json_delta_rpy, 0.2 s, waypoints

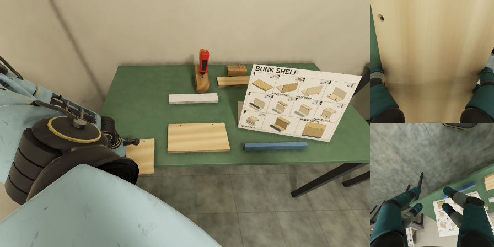R 407 -262 317, 34 5 -94, -15 99 0, 41, tips 19 -28 131, 19 28 131, -19 28 131, -19 -28 131. L 168 459 7, 1 2 -100, -59 -80 -2, 112, tips 19 89 117, 19 -90 117, -19 -92 115, -19 86 119. Base. Head 42 52. Camera 107 48 667, 46 41 -79, 66 -75 0

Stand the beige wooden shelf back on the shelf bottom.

{"right": {"position": {"x": 0.5, "y": 1.4, "z": 0.2}, "rotation": {"roll": -0.1, "pitch": 0.0, "yaw": 0.0}, "grip": 0.37, "index": {"index_x": 0.0, "index_y": 0.0, "index_z": -0.1}, "middle": {"middle_x": 0.0, "middle_y": 0.3, "middle_z": 0.1}, "ring": {"ring_x": 0.0, "ring_y": -0.2, "ring_z": 0.0}}, "left": {"position": {"x": 0.8, "y": 1.3, "z": -2.0}, "rotation": {"roll": -0.2, "pitch": 0.1, "yaw": 0.0}, "thumb": {"thumb_x": 0.0, "thumb_y": 3.8, "thumb_z": -2.9}, "index": {"index_x": 0.0, "index_y": -3.8, "index_z": -2.7}, "middle": {"middle_x": 0.0, "middle_y": -2.9, "middle_z": -2.0}, "ring": {"ring_x": 0.0, "ring_y": 3.4, "ring_z": -2.5}}, "base": {"forward": -0.2, "left": -0.1, "turn_left": 0.0}}
